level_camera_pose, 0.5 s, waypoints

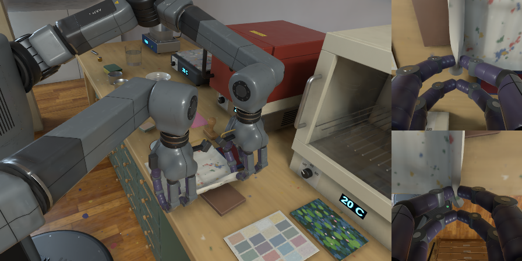R -33 516 460, -2 100 -2, 52 0 -85, 1, tips 22 -12 174, 22 8 173, -22 7 173, -22 -7 173. L 158 514 577, 9 99 6, -52 0 86, 2, tips 22 12 175, 22 -10 174, -22 -8 174, -22 7 174. Camera 568, 3 56 83, 100 -5 0
R492629365498600498552500415001t500500500i500500500m500500500r500500500 L540628394509599506448500586002t500500500i500500500m500500500r500500500

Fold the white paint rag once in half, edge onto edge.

R493630360498600498552500415000t500517492i500477489m500479489r500521489 L541630389509599506448500586000t500491496i500513495m500509496r500490496
